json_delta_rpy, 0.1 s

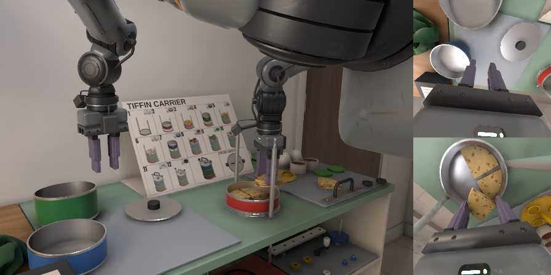R 516 -225 82, 0 0 -100, 90 -43 0, 60. L 600 200 170, 0 0 -100, 0 -100 0, 30. Base. Camera -148 489 414, 77 -59 -23, -60 -80 1

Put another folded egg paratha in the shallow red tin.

{"right": {"position": {"x": 0.7, "y": 16.2, "z": -0.1}, "rotation": {"roll": 0.0, "pitch": 0.0, "yaw": -1.9}, "grip": 0.60}}
